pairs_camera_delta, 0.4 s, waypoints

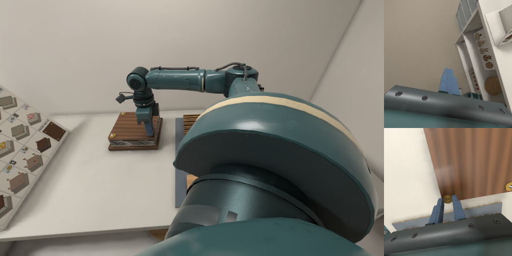R -162 9 656, 0 76 65, -7 -64 76, 21. L -468 330 97, -33 60 73, 44 -58 68, 0. Base. Head -64 40. Camera 517, 0 -77 -64

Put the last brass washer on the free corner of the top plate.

R: position x=+1 y=+3 z=+3 rotation rx=-0.1 ry=+0.2 rz=+0.0 grip=-7 | L: position x=+0 y=+0 z=+0 | base forward=+0 left=+0 turn_left=+0.0 | head pan=+0.7 tilt=+0.0
